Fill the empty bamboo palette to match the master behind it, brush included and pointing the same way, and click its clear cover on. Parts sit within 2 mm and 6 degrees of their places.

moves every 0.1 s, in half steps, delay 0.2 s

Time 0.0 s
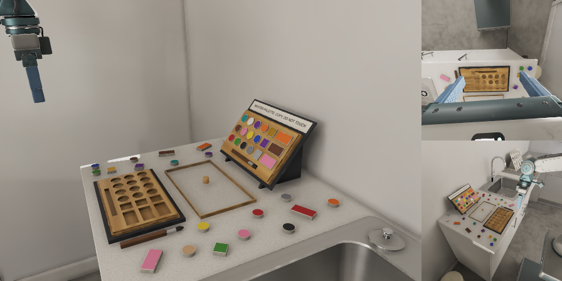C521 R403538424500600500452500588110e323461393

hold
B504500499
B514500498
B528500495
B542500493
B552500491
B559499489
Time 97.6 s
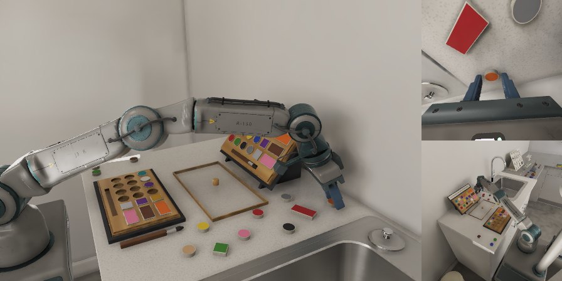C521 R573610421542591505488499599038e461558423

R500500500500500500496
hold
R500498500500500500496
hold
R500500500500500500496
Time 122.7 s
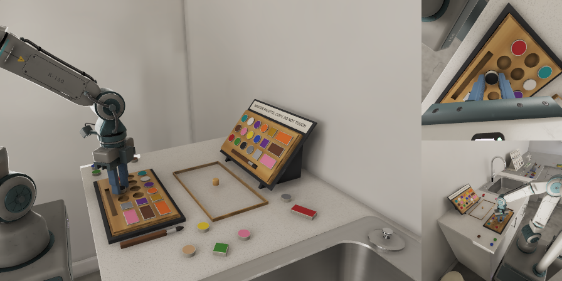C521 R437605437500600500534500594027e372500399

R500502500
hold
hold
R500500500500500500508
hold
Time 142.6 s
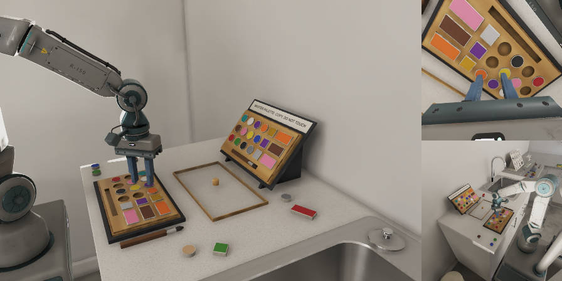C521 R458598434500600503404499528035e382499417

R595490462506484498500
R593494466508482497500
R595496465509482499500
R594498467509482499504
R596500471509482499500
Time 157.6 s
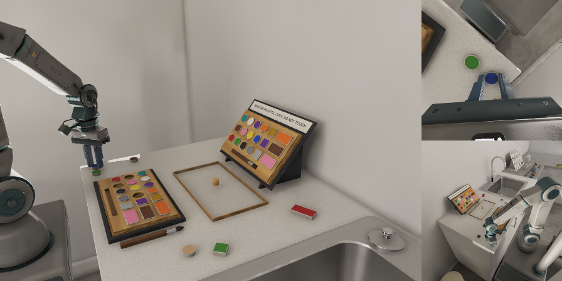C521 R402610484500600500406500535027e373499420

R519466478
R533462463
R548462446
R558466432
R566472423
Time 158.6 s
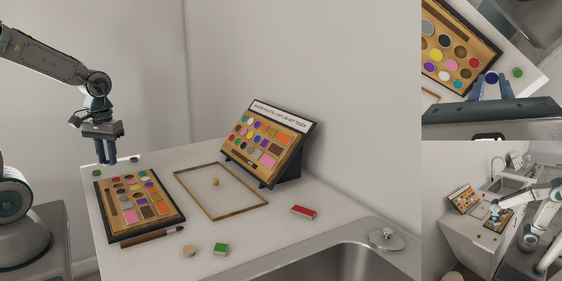C521 R425597458500600501406499535027e364499409

R572506417
R568514422
R559522433
R547528449
R531528467
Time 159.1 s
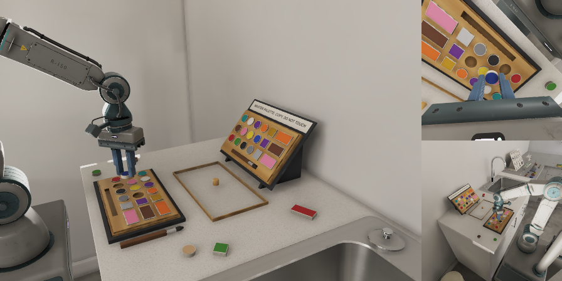C521 R443598438499600501406499535027e371499412

R515524483
R505518494
R502512499
R500508500
hold
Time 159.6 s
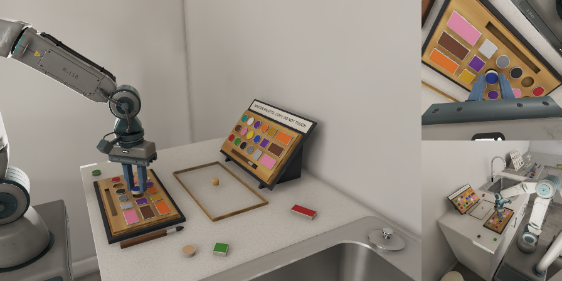C521 R449604432500600500406500535027e377499415

hold
R500500500
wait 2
R500502500
R501504502
R501504502
R501504502
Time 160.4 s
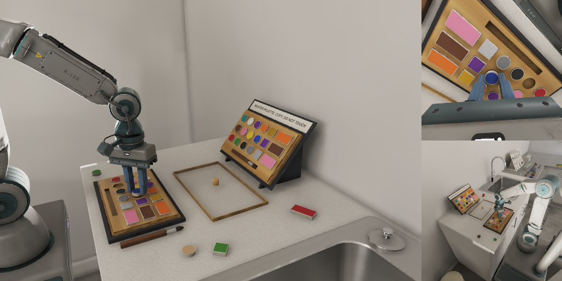C521 R449605432500600500406500535027e377499415

R500504500
R502506499
hold
R500502500
hold
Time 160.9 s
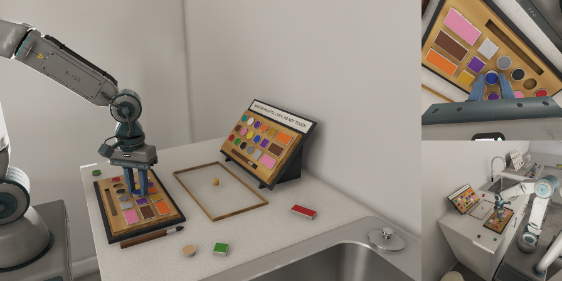C521 R449606432500600500406500535027e378499416

hold
R500500500500500500507
hold
hold
hold
hold
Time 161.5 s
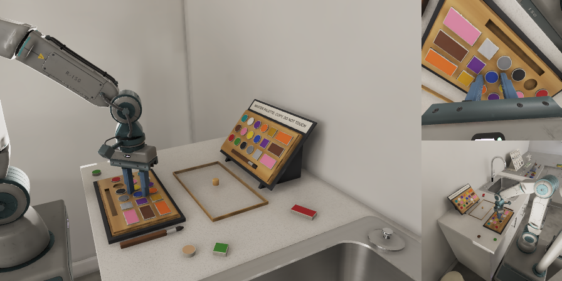C521 R449606432500600500406500535034e378499416

hold
R497490502
R493480507
R480470521
R464468536500500500504
R444470553
R430474564
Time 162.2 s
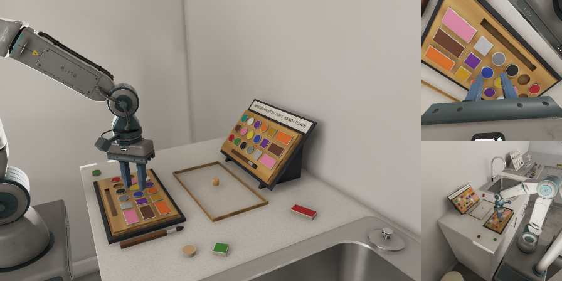C521 R445601436500600500406500535038e372499413

R427484574
R425494578
R425502578
R424506576501498502504
R424514573
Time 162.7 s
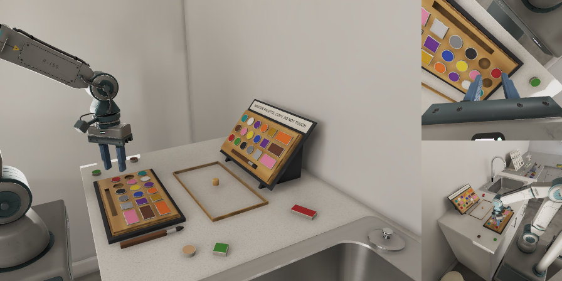C521 R426597455500600500406500535038e363499408

R426522569501500502500
R438530559
R454534546
R473532528
R486526512501500502503
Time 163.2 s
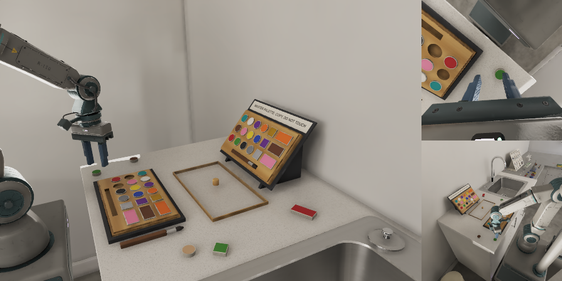C521 R409603471500600500406500534042e364499410

R495516503
R498506501500500500497
hold
R500498500500500500496
hold
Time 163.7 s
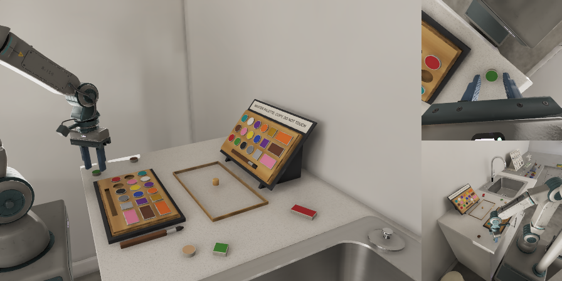C521 R407607472500600500406500535042e366499412

hold
hold
R502510499
R502518499
R500518500
R500512500
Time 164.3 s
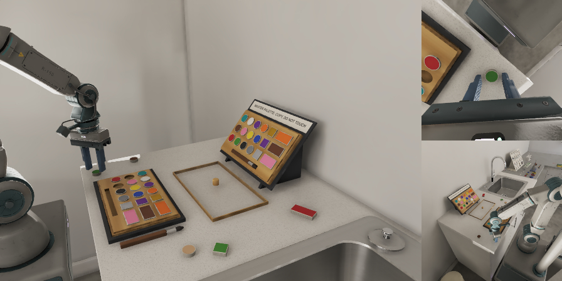C521 R407609472500600500406500535040e367499413

R500508500
hold
hold
hold
R499498498500500500497
hold
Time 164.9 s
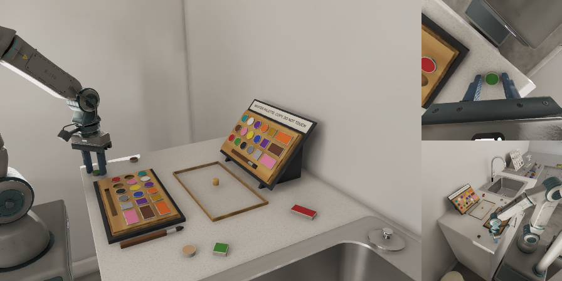C521 R407610472500600500406500535040e368499414

R500500500500500500497
hold
R500500500500500500497
hold
R500500500500500500497
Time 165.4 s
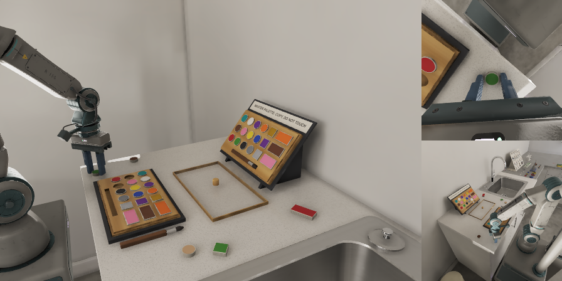C521 R407610472500600500406500535031e368499414

hold
R500500500500500500497
hold
R500500500500500500497
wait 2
R502490499
R504480495
R513468484
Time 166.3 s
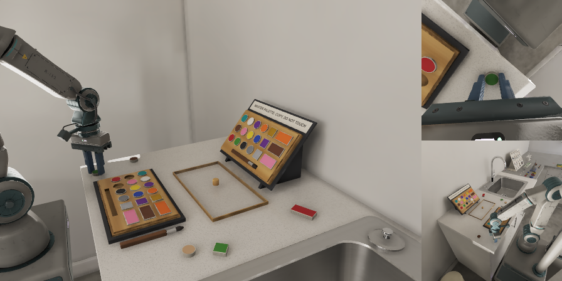C521 R407610472500600500406500534027e368499414

R522462473
R537460458
R548462446
R557470437
R559480433
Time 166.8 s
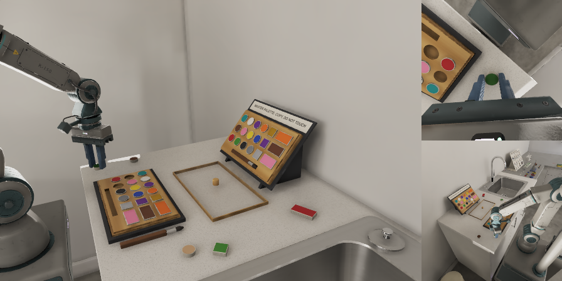C521 R415600464500600500406500534027e362499408

R559492433
R555504436
R547518449
R536526461
R521526478
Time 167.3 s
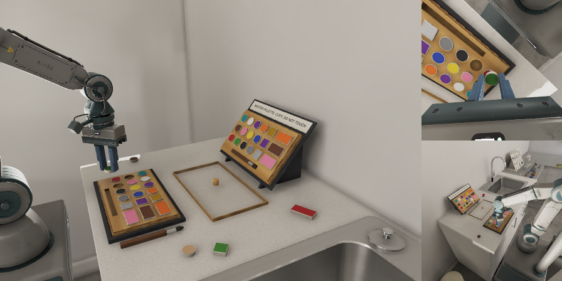C521 R428599449499600500406499535027e363499408

R509522489500500500497
R503516498
R503512501
R500508500
hold
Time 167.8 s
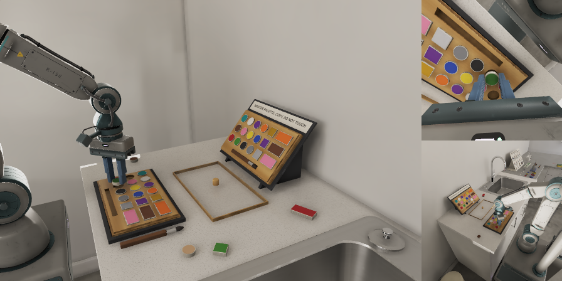C521 R432605445499600500406499534027e367499410

hold
hold
R500502500499500498500
R500504500
hold
